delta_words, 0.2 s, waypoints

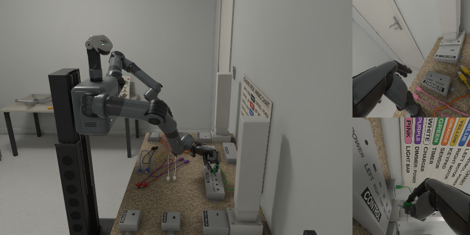R 181 699 1207, 14 51 -85, 94 -34 -6, 0, tips 18 35 124, 24 56 125, 6 45 64, -14 43 57. L -77 661 1813, 10 99 -6, -58 1 -81, 96, tips 17 13 122, 29 -106 123, 6 -107 125, -18 -107 121. Base. Camera 808, 0 34 94, 100 0 0

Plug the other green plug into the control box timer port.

R right 14 down 22 away 20 tipnear 4 cw 4 tipright 1 open 1t510537481i498464477m500499500r500500501 L left 1 down 1 near 1 tipaway 0 B500500500
